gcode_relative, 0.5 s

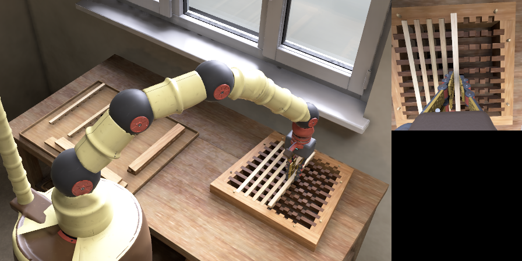R 674 -358 80, 0 0 -100, -3 -100 0, 13. Base. Camera -485 -761 1388, 59 43 -68, 58 -81 0

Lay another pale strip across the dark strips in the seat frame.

G91 G1 X1.5 Y0.8 Z-5.1 A0.0 B0.0 C0.0 S8.8
